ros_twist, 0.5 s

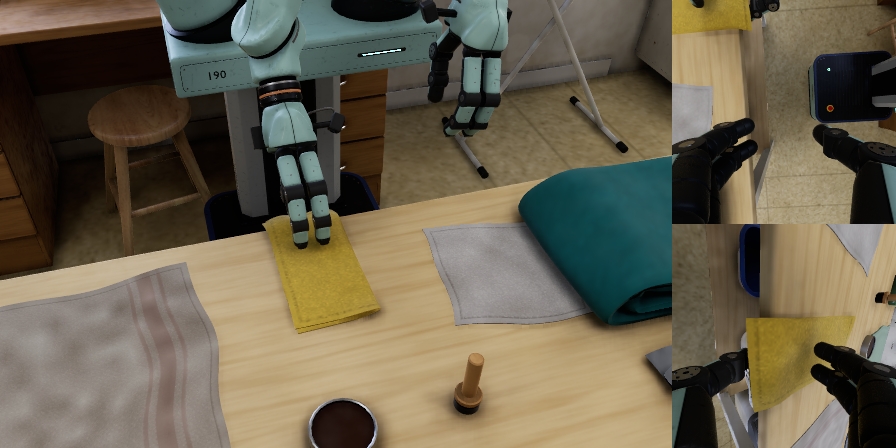R 588 -114 2, 64 0 -77, 77 0 64, 72, tips 0 -48 177, 15 47 178, -15 46 178. L 491 134 103, 0 -19 -98, -100 0 0, 71, tips 0 48 177, 15 -46 178, -15 -46 178. Camera 1260 -251 630, -72 19 -67, 27 96 0

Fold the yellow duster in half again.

right_twist: {linear: {x: -0.007, y: 0.002, z: 0.014}, angular: {x: 0.00, y: 0.00, z: 0.00}}
right_gripper: {position: 0.063}
right_thumb: {thumb_x: 0.000, thumb_y: 0.012, thumb_z: 0.000}
right_index: {index_x: 0.000, index_y: -0.012, index_z: 0.000}
right_middle: {middle_x: 0.000, middle_y: -0.012, middle_z: 0.000}
left_twist: {linear: {x: 0.000, y: 0.000, z: 0.000}, angular: {x: 0.00, y: 0.00, z: 0.00}}
left_gripper: {position: 0.072}
left_thumb: {thumb_x: 0.000, thumb_y: 0.000, thumb_z: 0.000}
left_index: {index_x: 0.000, index_y: 0.000, index_z: 0.000}
left_middle: {middle_x: 0.000, middle_y: 0.000, middle_z: 0.000}
